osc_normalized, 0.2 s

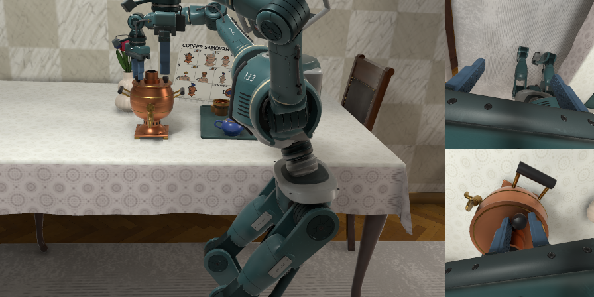R 470 -524 1024, 0 -1 -100, 59 -81 1, 29. L 352 224 1230, 0 0 -100, 0 -100 0, 110. Base. Camera 334 1353 1466, -11 -92 -37, -99 9 5

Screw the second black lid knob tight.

[0.000, 0.000, 0.000, -0.001, 0.000, 0.004, 0.51, 0.000, 0.000, 0.000, 0.000, 0.000, 0.000, -1.00, 0.000, 0.000, 0.000]
